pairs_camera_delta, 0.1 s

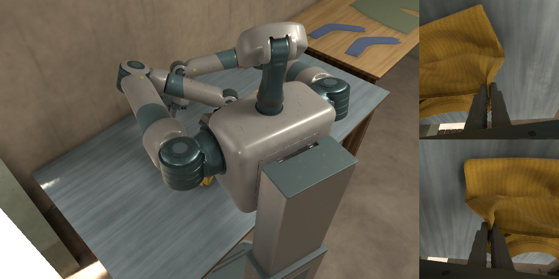R -181 -37 1444, -24 90 36, 74 41 -54, 7. L -31 69 1339, -39 80 46, 67 59 -45, 7. Base. Camera 1185, -3 -68 -73

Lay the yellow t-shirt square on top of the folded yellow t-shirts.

R: position x=+15 y=-5 z=+4 rotation rx=-5.4 ry=-4.1 rz=+3.7 grip=-1 | L: position x=+17 y=-4 z=+5 rotation rx=-5.4 ry=-3.7 rz=+3.7 grip=-3 | base forward=+0 left=+0 turn_left=+0.0
